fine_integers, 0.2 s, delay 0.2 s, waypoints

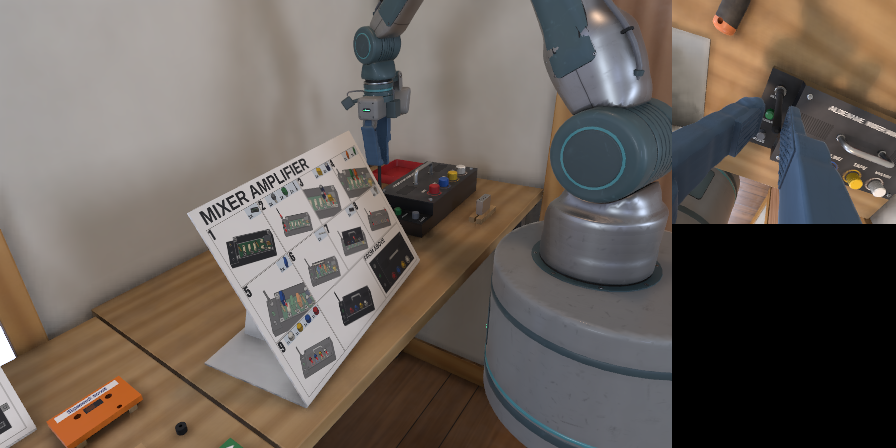R 510 -148 962, -1 0 -100, 14 -99 0, 20. Base. Camera -46 691 1282, 58 -69 -43, -78 -62 -7
50967,-14753,96185,-31310,-2145,127,2021,0,0,0

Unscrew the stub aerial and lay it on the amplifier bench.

50957,-14578,93638,-31320,-2287,58,2021,34,-89,10
